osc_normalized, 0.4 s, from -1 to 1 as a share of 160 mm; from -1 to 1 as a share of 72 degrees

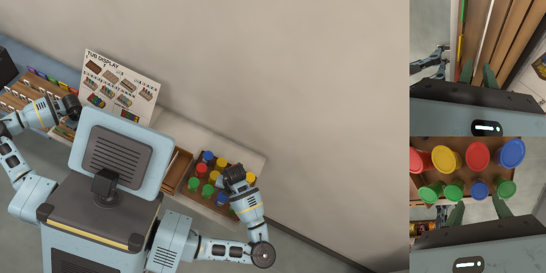R 360 -402 1001, 0 0 -100, 0 -100 0, 63. L 473 350 923, 1 0 -100, 99 -16 0, 24. Base. Camera -170 -263 2335, 50 2 -86, 28 -95 14

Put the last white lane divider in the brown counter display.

[0.000, 0.000, 0.000, 0.000, 0.000, 0.000, -0.15, -0.002, -0.003, -0.188, 0.000, 0.000, 0.000, 0.56, 0.000, 0.000, 0.000]
